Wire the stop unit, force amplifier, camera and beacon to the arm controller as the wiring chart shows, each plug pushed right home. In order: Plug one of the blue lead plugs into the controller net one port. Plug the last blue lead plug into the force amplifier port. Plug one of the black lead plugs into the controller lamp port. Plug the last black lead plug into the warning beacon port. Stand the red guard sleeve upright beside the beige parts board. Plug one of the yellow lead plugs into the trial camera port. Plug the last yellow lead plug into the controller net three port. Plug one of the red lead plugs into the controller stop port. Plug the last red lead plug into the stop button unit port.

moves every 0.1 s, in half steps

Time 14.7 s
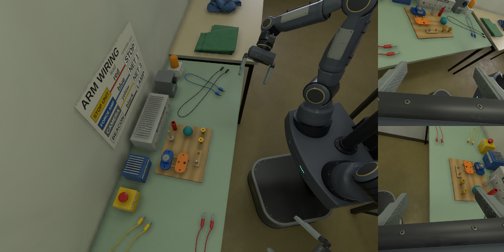C558 R557675417464556425407469522110e630597422 L555673264458550576563456564110e633604262

R502500500 L502498500
B502497498
B506490492
L501500504 B511479484
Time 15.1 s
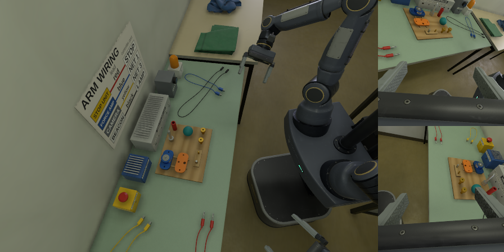C558 R557675418463556426408469523110e629597424 L554673265459550576564456563110e631605263

B516468476
B521459469
B525451462
R500498502 B529444457
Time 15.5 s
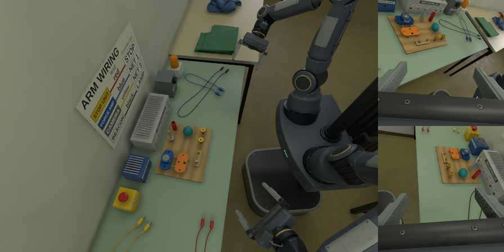C558 R552675445456556430410469532110e625597440 L533673293467550580570456556110e614604279

B531440454
B531439453
B531437452
B529440454
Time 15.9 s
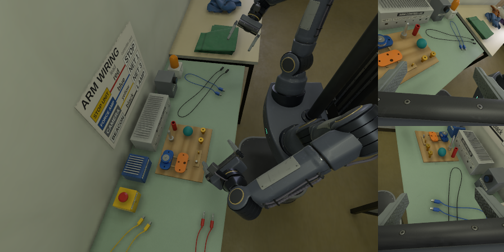C558 R549675481447556436415469543110e621597466 L510673334478550584577456547110e588605309

B527445457
B526450461
B522459468
B517467474
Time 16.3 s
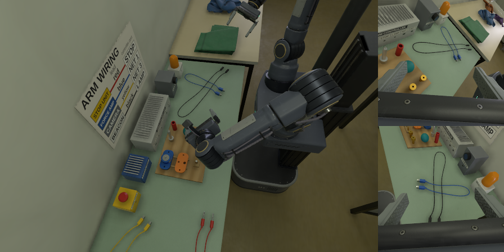C558 R550676510440556442420469552110e621597488 L496673367487550585581456538110e570604335

B512477482
B507488491
hold
hold
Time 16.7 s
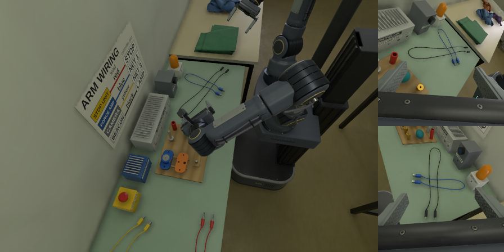C558 R551675515439556444422469554110e621597494 L494673374489550586582456536110e565604343

hold
hold
hold
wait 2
E510501
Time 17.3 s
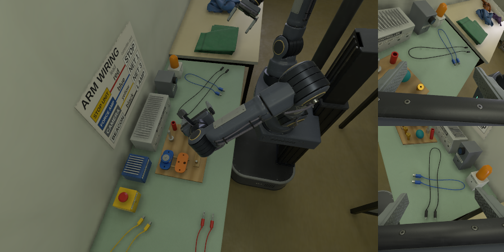C558 R551675515439556444422469554110e621597494 L494673374489550586582456536110e565605343

E532503
E557505
E568506
E557505
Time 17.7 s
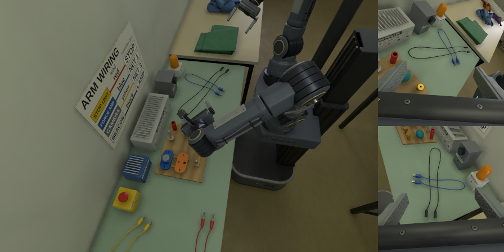C558 R551675515439556444422469554110e621597494 L494673374489550586582456536110e565604343

hold
hold
hold
hold
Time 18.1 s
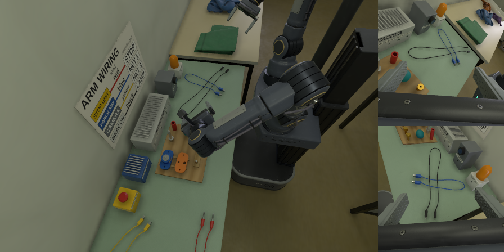C558 R551675515439556444422469554110e621597494 L494673374489550586582456536110e565604343

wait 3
L500500500
L497504505498498502500
L492512508499492506500
L487522513498488509500e508500492
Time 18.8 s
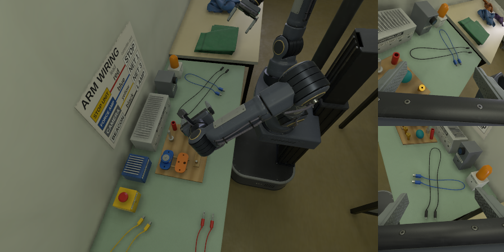C558 R551675515439556444422469554110e621597494 L493673374487550585582457537110e565604343

L481530517494484512500e511502487
L478538519493480514500e514502489
L478544521489476515500e516500490
L482548521485474514500e518500490
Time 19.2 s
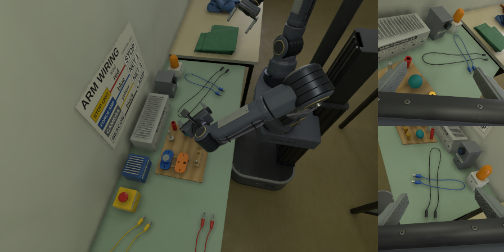C558 R551675515439556444422469554110e621597494 L488681378473552581580466549110e568605341

L489548515482476512500e519498492
L498552509480476511500e519500494
L505552505476476510500e519498496
L512550499475478506500e519498496
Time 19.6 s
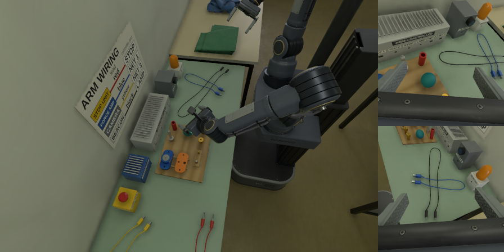C558 R551675515439556444422469554110e621598494 L486691381455559567573480566110e572605339

L519546496474480504500e518498496
L522540491476484503500e514498499
L522532491478488503500e513496501
L519524492484492500500e508498500
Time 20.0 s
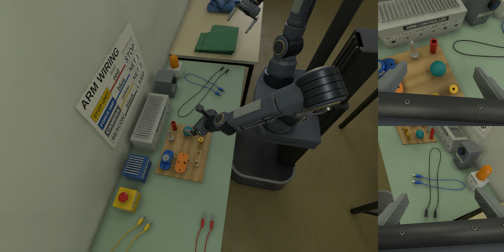C558 R551675515439556444422469554110e621597494 L490701380445568548563496578110e575604339

L513516493489494498500
L507506496
L504500499498500500500
hold
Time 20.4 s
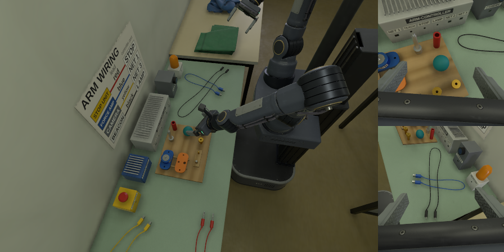C558 R551675515439556444422469554110e621597494 L492703379444571543561500579110e575604339

hold
hold
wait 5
R496504499500502498500
R484514500499508496500
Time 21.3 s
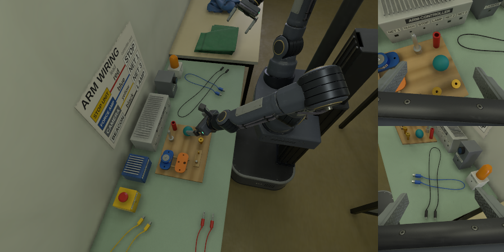C558 R551676515439556444422469554110e621597494 L492703379444571543561500579110e575604339

R469524501498514492500
R455536502497520488500
R445546500497526486500
R438552498494532485500
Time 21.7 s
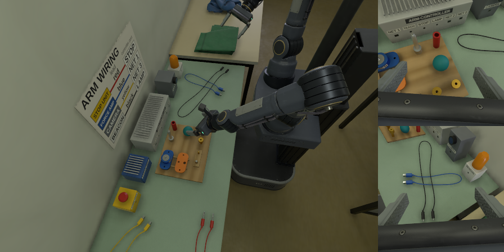C558 R542683515436560451428476565110e619598498 L492703379444571543561500579110e575604339

R437554496494536483500
R439554494492540483500
R447552492492542483500e489510531
R455548490491544486500e493512532
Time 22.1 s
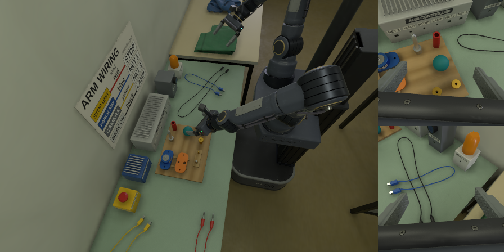C558 R529695514433566466447489584110e615600505 L492703379444571543561500579110e575604339

R461546491491546486500e495514534
R469538489491542488500e495514532
R482524492493534489500e497510523 L502498500
R488518492494526493500
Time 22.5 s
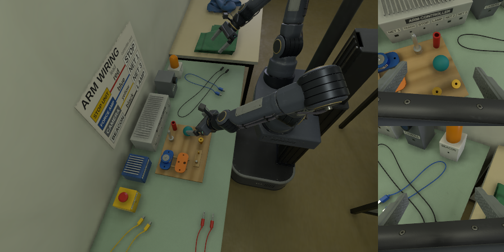C558 R522702512431570481472498596110e614603511 L492703379444571543561500579110e575604339

R495512495495518497500
R497506497498510498500
hold
hold
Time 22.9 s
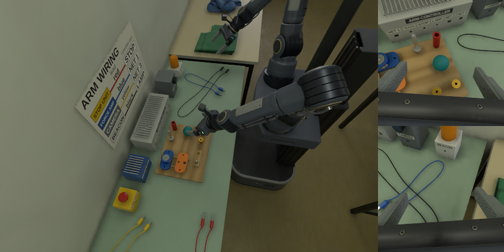C558 R521704511431571485478500598110e614604513 L492703379444571543561500579110e575604339

R502498500500500500500
hold
L503502493500498498500
L508516473496488491500
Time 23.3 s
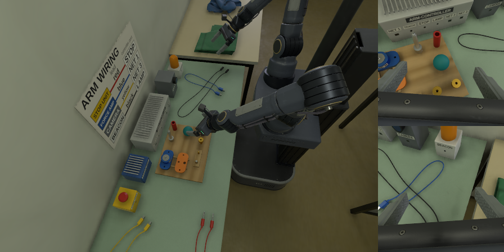C558 R521704511431571485478500598110e614604513 L492704378445572542560500580110e575604339

L514532452492478483500
L518546436488472476500
L518550428487468472500
R502500500 L519554424485464471500
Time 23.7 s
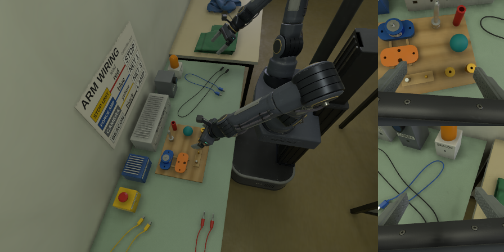C558 R521704511431571485478500598110e614604513 L495714365451584525542497591110e573603341

L521556423485464471500
L517560432486470475500
L512564446489476480500
L505560470493486489500
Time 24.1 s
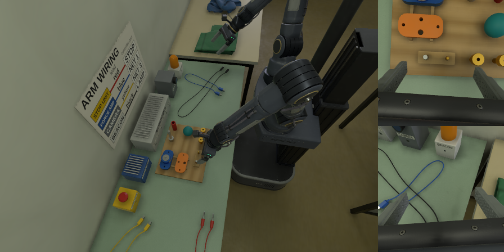C558 R521704511431571485478500598110e614604513 L498726353462592509523500597110e562605345

L501550487497494495500
L499526496500498498500
hold
hold
hold
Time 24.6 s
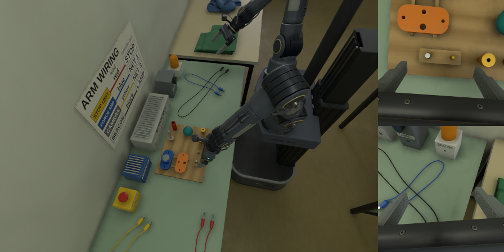C558 R522704511431571485478500598110e614604513 L498731352464593508522500598110e556608344

L496516501
L490536500
L484548502
R502498500 L482546502
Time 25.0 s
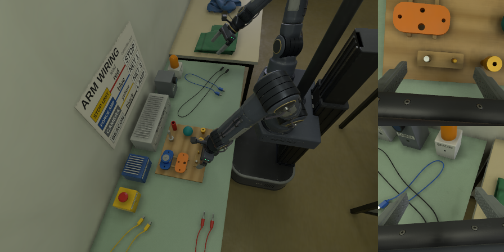C558 R521704511431571485478500598110e614604513 L496736352464593508522500598110e549612343

L484540502
L490530502
L494518501
hold
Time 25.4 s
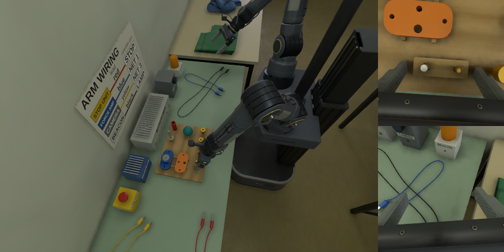C558 R522704511431571485478500598110e614604513 L493744353464593508522500598110e542617341

hold
L502496500498500500460
L502498500
hold
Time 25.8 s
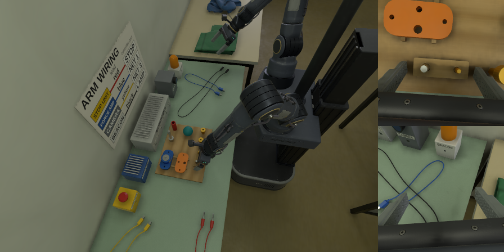C558 R522704511431571485478500598110e614604513 L493744353464593508522501598110e542617342

hold
hold
hold
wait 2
L513498505
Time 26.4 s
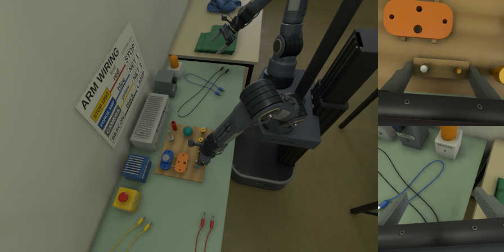C558 R522704511431571485478500598110e614604513 L493744353464593508522501598090e542617342

L527496508
L535496510
L533496511
L531494511
